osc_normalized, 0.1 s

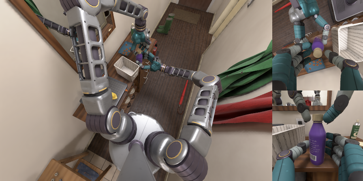R 726 310 88, 0 100 0, 100 0 0, 60, tips 0 -46 232, 37 42 234, 0 42 234, -37 41 234. L 728 321 204, 0 0 -100, -93 37 0, 59, tips 0 45 231, 37 -41 234, 0 -42 235, -37 -42 234. Camera 32 27 1020, 35 17 -92, 43 -91 0

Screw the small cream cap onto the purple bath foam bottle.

[0.000, 0.000, 0.000, 0.000, 0.000, 0.000, 0.56, 0.000, 0.000, 0.000, 0.000, 0.000, 0.000, 0.000, 0.000, 0.000, 0.000, 0.000, 0.000, 0.000, 0.000, 0.000, 0.000, 0.000, 0.000, 0.50, 0.000, -0.042, 0.025, 0.000, 0.000, 0.000, 0.000, 0.038, 0.013, 0.000, 0.000, 0.000]
